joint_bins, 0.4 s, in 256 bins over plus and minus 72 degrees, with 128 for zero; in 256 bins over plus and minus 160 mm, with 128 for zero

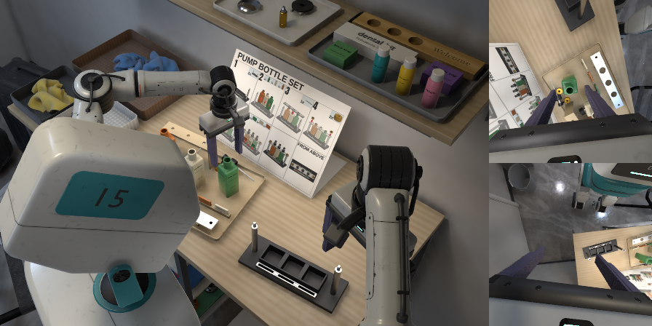R joints 141 34 -100 80 130 -115 52, 395 -194 470, 0 0 -100, 0 100 0, 128. L joints 117 58 -122 86 -75 84 -63, 493 396 166, -1 0 -100, -100 -6 1, 72. Torso joints 377. Base. Camera 16 -464 1226, 35 57 -74, 84 -54 -1

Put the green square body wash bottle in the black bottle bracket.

128 128 128 128 128 128 128 255 127 128 128 128 128 127 128 143 128 128 128 128
